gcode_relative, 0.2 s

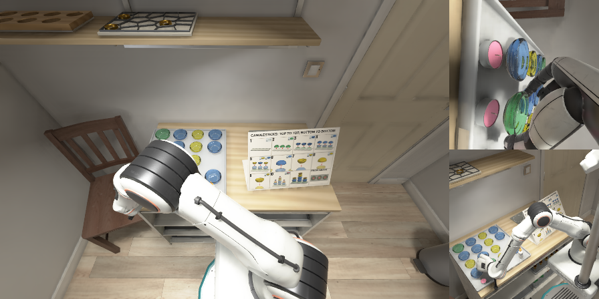R 494 437 41, 48 -57 -67, 77 64 0, 59, tips 22 12 177, 21 120 178, 9 64 89, -14 60 80, -31 59 72. Base. Head 0 50. Camera 18 159 828, 64 0 -77, 0 -100 0

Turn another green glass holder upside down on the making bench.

G91 G1 X0.2 Y0.9 Z13.0 A0.0 B0.0 C0.0 S43.8
